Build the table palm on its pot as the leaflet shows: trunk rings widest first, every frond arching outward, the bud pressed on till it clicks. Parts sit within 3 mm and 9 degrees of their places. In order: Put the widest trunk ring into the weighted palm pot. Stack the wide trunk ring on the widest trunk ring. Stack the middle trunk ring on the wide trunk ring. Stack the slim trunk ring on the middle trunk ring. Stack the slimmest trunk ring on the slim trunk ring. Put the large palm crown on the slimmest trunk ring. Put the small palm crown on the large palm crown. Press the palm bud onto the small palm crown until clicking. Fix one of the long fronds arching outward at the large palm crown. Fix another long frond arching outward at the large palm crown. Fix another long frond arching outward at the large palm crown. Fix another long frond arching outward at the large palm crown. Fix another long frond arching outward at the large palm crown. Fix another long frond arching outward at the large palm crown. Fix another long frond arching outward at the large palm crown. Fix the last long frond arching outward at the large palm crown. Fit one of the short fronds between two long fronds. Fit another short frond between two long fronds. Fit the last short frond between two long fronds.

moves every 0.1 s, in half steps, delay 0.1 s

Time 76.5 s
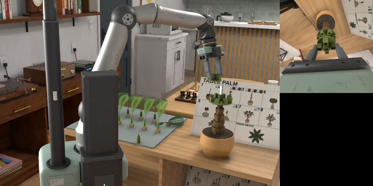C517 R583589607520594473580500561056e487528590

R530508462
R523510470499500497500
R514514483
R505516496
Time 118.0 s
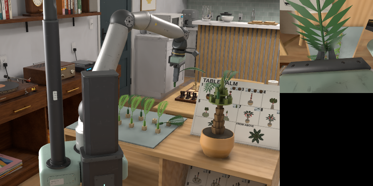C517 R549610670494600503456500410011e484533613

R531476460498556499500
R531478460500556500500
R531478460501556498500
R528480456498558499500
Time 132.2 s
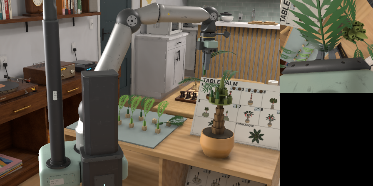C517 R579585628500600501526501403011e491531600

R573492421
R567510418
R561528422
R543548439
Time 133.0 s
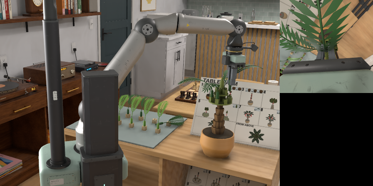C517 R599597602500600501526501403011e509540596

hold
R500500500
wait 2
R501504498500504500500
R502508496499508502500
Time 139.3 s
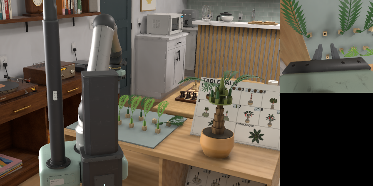C517 R468640712500600498588499453026e463540632

R437554548
R450556541
R471550528
R491540513
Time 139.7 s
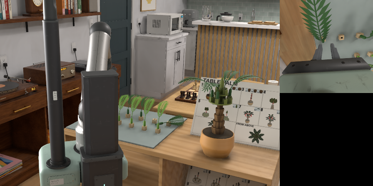C517 R454652722500600498588499453026e458549644

R501522503
hold
R500500500
hold
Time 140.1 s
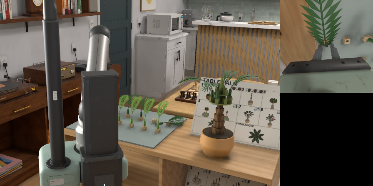C517 R452657724500600499588499453026e457552647

R500502500
R500516500500498500500
R501530498499498502500
R501534498
R500530500
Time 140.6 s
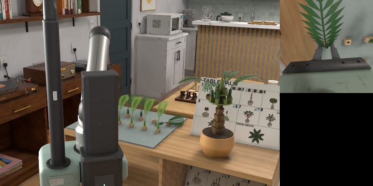C517 R452661724499600498588500453026e457554648

R500518500
R500508500500500500474
hold
hold
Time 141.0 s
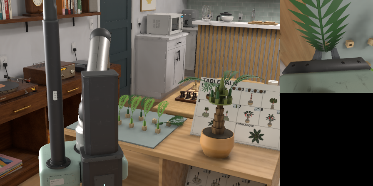C517 R452665724499600498588500453026e457556650

hold
R500498500
R500478500
R502454501
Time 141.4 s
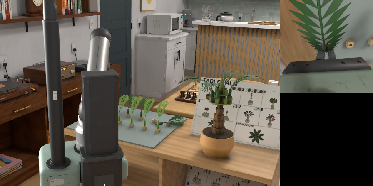C517 R452664724499600498588500453011e457556650

R508434498
R517424493
R537420479
R557422467500504500500
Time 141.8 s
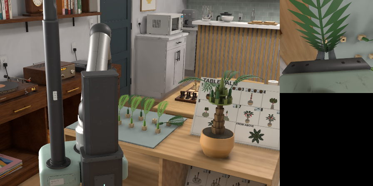C517 R455649723499600499589500454011e458550645

R569426458500512500500
R573432453500518500500
R574438452500522500500
R575440450498526499500
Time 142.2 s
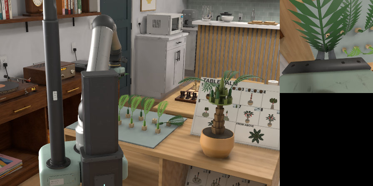C517 R471633713499600500583501445011e463540632

R577442446497530501500
R575444445500532500500
R576446444500534500500
R576448441498534499500
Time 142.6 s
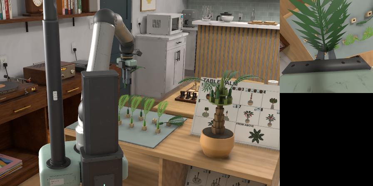C517 R487621701499600500568501427011e466533620

R577450442498536499500
R578450440500538500500
R577452439500540500500
R577454438500542500500
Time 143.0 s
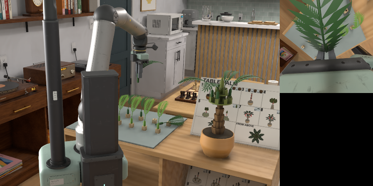C517 R505609688499600500545501410011e467528610

R576456437498542499500
R575456434498542499500
R575456434500544500500
R575458434500544500500
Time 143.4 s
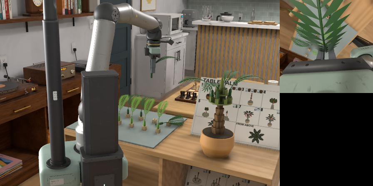C517 R521599673499600500513500401011e469526602

R576460432498544499500
R575462429498544499500
R575464429501544498500
R573466428501544498500
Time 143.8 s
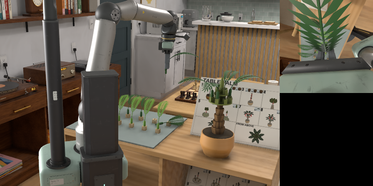C517 R538590658499600501479500402011e471525598

R573466426498544499500
R575468425498544499500
R574470424500542500500e530506498
R570472422500542500500e533506498
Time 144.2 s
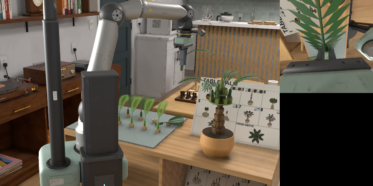C517 R554583641500600501447500415011e475526597

R571474420498540499500
R570478422498538499500
R569482419500538500500
R569484415500538500500
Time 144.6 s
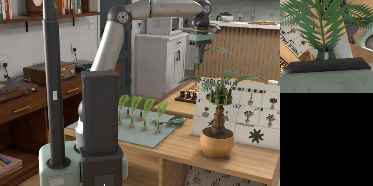C517 R570577624500600501424500435011e483528598

R568488414498534499500
R564494412498532499500
R561504410500530500500
R558518411501528498500
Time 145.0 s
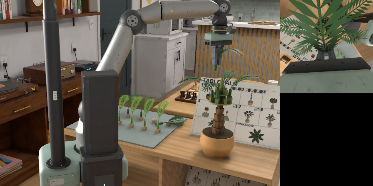C517 R585575604500600500409500457011e494532598

R548542421498526499500
R531564435498522499500
R510578465498516499500
R490578492501508498500
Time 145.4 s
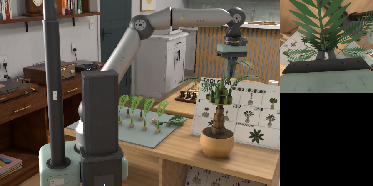C517 R593586588500600500403500475011e504536596

R486562508
R492542507
R495522504
R498508504
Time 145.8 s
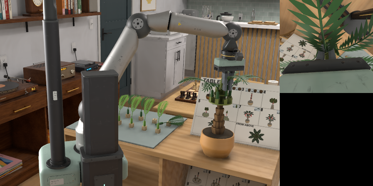C517 R591599589500600501403500477011e501535597

hold
hold
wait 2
R498504499497502501500
R498508499496504503500
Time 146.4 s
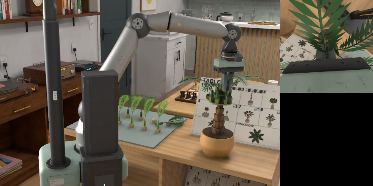C517 R591599589500600500403500477011e501535597

R500510500
R501510498
R500510500
R500510500
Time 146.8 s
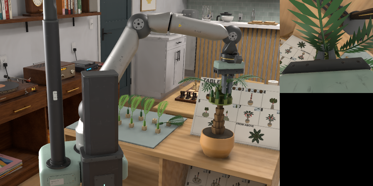C517 R591601589499600499402499478011e502536598

R500510500
R500510500
R500510500
R500510500
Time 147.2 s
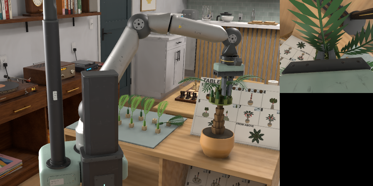C517 R591604589499600499402499478011e502536598

R500510500
R500510500
hold
hold
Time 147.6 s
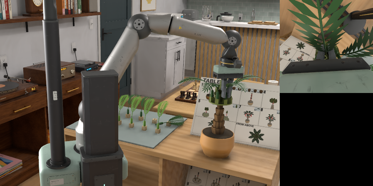C517 R591606589499600499402499478011e502536598

R500500500
hold
R500500500500500500514
R500500500500500500506
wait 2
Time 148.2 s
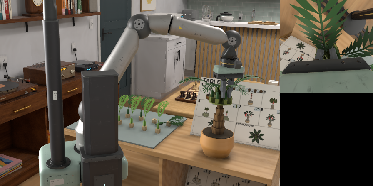C517 R591606589499600499402499478017e502536599

R500498500
R500480500
R500458500
R498440504500494500500
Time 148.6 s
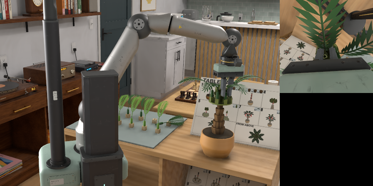C517 R591603589499600499402499478017e502536598

R498428512500486500500
R494426536500476500500
R490430560502468501500
R484452583502464501500
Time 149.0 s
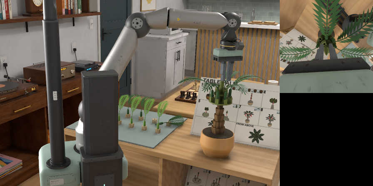C517 R590587594500600499406499465017e500535598

R477480597502460501500
R471504603502456501500
R465516602502452501509
R462526598502450501500
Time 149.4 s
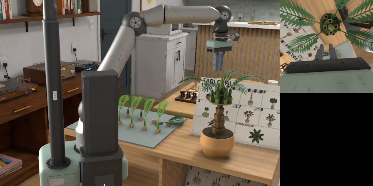C517 R585584616499600500422499437017e497534601

R460534594502448501500
R457540591502446501500
R452542588502444501500
R449544584501442503500
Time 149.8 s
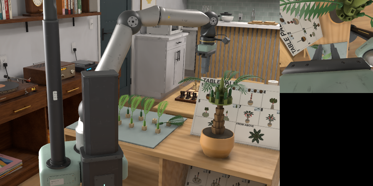C517 R575592636498600501454500411026e492533605

R449546581501442503500
R448548579501442503500
R444550574500442500500e490500510
R440552572500444500500
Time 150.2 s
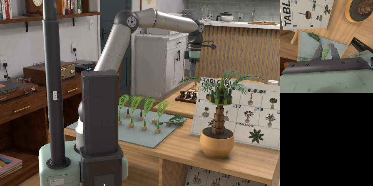C517 R564602654496600499498499400026e488533609

R438552568501444503500
R436554567501444503500
R433554564499446502500
R431554560499448502500
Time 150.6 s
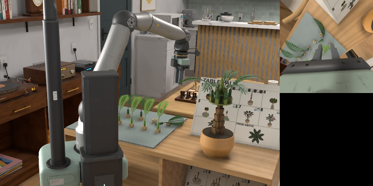C517 R550614670496600498540500408026e486534613

R430556557499450502500
R428558552499454502500
R425560550501456503500
R424560547501460503500
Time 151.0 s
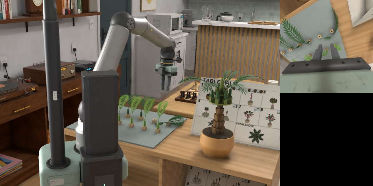C517 R534627682496600495571500430026e484535618

R424560543500464500500
R423564537500470500500
R424568534500478500500
R433570527500488500500
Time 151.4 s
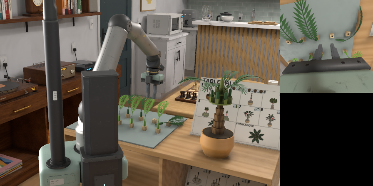C517 R517641691497600494587500450026e481538624

R446568520
R467560510
R486546504
R496526500
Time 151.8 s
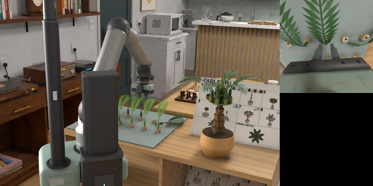C517 R507655695497600494588500453026e479542632

hold
hold
hold
hold
R503516499
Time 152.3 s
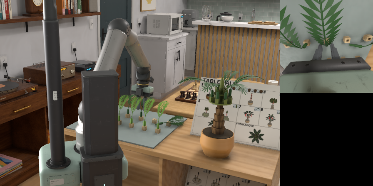C517 R506657695497600494588500453026e480543633

R503530499
R500532500
R498524499
R501516498
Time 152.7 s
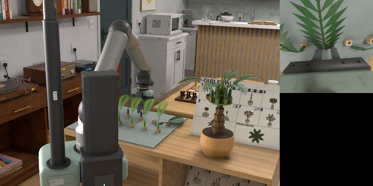C517 R507663695497600494588500453026e481545635

hold
R500500500
R500500500500500500474
hold
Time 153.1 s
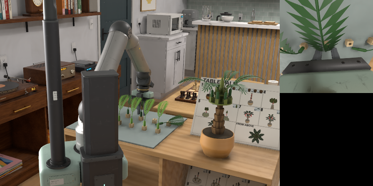C517 R507664695497600494588500453026e481546636

R500500500
hold
R500496500
R500478500
R503456499
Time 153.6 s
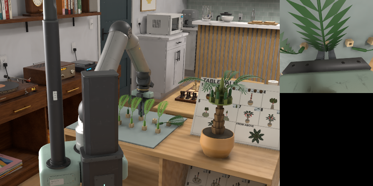C517 R507664695497600494588500453011e481546636

R508440498500496500500
R522430494498492499500
R543424485500486500500
R565426474500480500500
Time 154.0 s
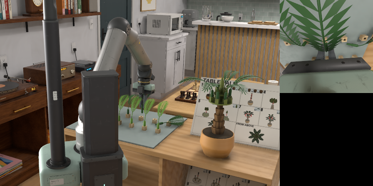C517 R509652694497600494590500456011e480541630

R576430464500476500500
R579436459500474500500
R580438455500472500500
R579442452500470500500
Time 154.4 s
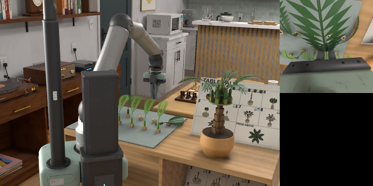C517 R525636687498600494596500472011e483537621

R579444447500470500500
R578446445500470500500
R576448441501470498500
R573450437501472498500
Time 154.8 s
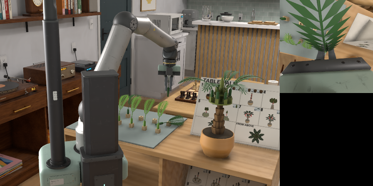C517 R542623675499600494600501496011e487535614

R573450433500474500500
R571450432500476500500e521496466
R567454427500482500500
R563456423500486500500
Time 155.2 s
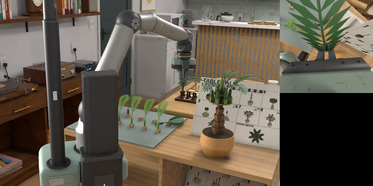C517 R558612661500600495599500516011e491533606

R560458419
R559460416
R554462413
R550466409
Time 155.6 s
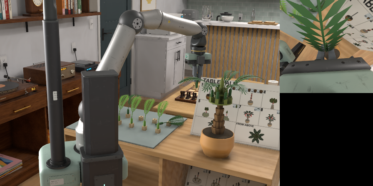C517 R572602643501600495597500522011e494533600

R545470406
R541476404
R533486411
R526498423
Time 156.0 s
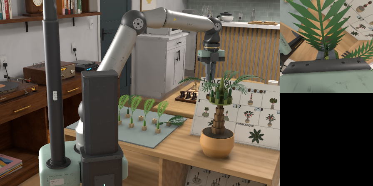C517 R582596622501600495598500522011e497532594

R518512451
R512522479
R506518494
R501506498
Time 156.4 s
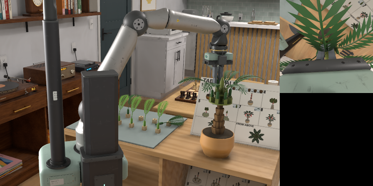C517 R586598610501600495598500522011e498533591

hold
hold
hold
R499504502501500498500
